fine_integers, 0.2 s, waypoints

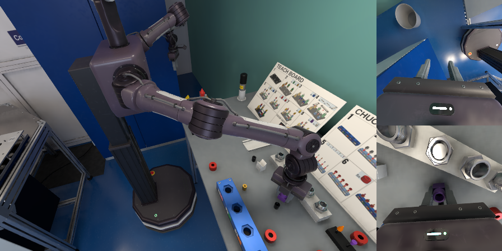R 536 -539 19, -1 0 -100, 49 -87 0, 27. L 322 532 143, -1 0 -100, -43 -90 0, 46. Base. Camera 180 -795 707, 10 74 -66, 97 -22 -11
53645,-53938,1863,30406,7881,-113,2685,32243,53200,14300,30622,-6988,-173,4558,0,0,0

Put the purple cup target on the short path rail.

53675,-53903,3353,30393,7879,-90,16,32246,53206,14297,30609,-6986,-167,4558,1,-13,3
